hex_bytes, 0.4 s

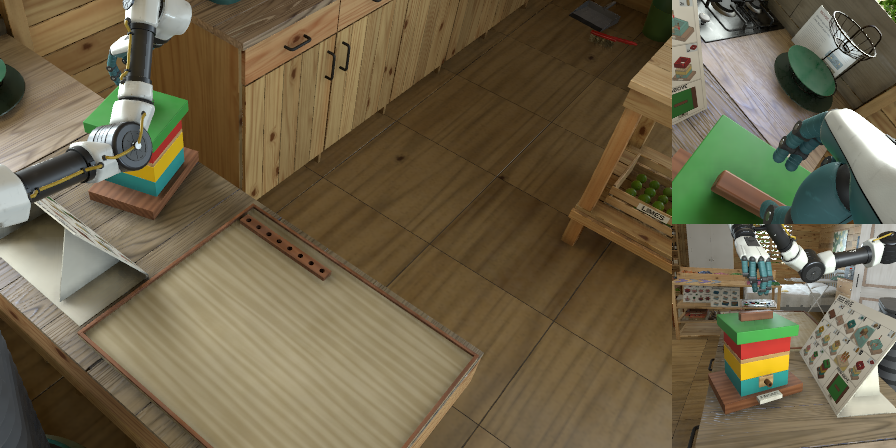R -381 972 1336, -3 100 -1, -95 -2 32, 37, tips 15 21 124, 24 72 125, 6 72 125, -10 40 65, -22 39 60. Base. Camera 1288, 7 72 69, 100 -10 0

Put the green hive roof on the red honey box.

AE57BB69A7F47F48119D58008008008008008008008008008008008008008008008017FF7FD
